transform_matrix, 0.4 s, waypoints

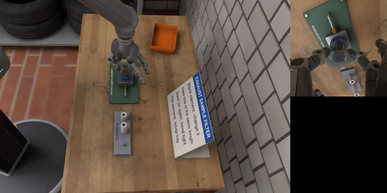R 533 365 967, 0 -1 -100, 100 -6 0, 38, tips 0 -32 175, 30 95 176, 0 30 177, -30 100 174. Camera 765 -288 1824, -10 53 -84, 95 29 7
matrix: 0.059 0.998 0.004 0.533 0.998 -0.059 -0.006 0.365 -0.006 0.004 -1.000 0.967; gripper: 0.038; thumb: 0.000 -0.032 0.175; index: 0.030 0.095 0.176; middle: 0.000 0.030 0.177; ring: -0.030 0.100 0.174

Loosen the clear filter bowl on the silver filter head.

matrix: -0.717 0.697 -0.003 0.532 0.697 0.717 -0.002 0.369 0.001 -0.003 -1.000 0.967; gripper: 0.024; thumb: 0.000 -0.005 0.165; middle: 0.000 -0.013 0.158; ring: -0.030 0.095 0.176
